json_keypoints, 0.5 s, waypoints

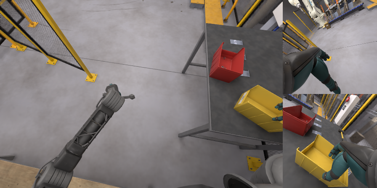R 96 -729 153, 0 -1 -100, 50 -87 1, 60, tips 15 9 124, 21 84 125, 4 84 125, -13 84 122. L 523 2 102, 0 0 -100, -100 0 0, 96, tips 15 12 123, 21 -106 124, 4 -106 125, -13 -107 122. Base. Camera 215 -23 752, 38 -16 -91, -38 -92 0
{"right": {"points": [95.0, -728.4, 272.9, 75.7, -694.5, 152.6, 115.4, -763.8, 153.2], "thumb": [14.9, 8.9, 124.5], "index": [20.8, 83.9, 125.5], "middle": [4.3, 83.7, 125.4], "ring": [-12.7, 84.4, 122.0]}, "left": {"points": [523.3, 1.6, 221.9, 465.3, 1.6, 101.9, 581.3, 1.6, 101.9], "thumb": [15.1, 12.0, 123.1], "index": [21.1, -105.6, 124.2], "middle": [4.0, -106.2, 125.3], "ring": [-12.5, -106.9, 121.5]}, "base": [0.0, 0.0, 0.000]}

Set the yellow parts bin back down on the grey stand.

{"right": {"points": [104.7, -793.7, 331.5, 84.4, -759.5, 211.5, 124.1, -828.8, 211.5], "thumb": [14.9, 9.4, 124.3], "index": [21.6, 83.8, 125.4], "middle": [3.9, 84.0, 125.4], "ring": [-12.8, 84.6, 122.0]}, "left": {"points": [523.0, 1.9, 222.1, 464.9, 1.9, 102.1, 580.9, 1.9, 102.1]}}
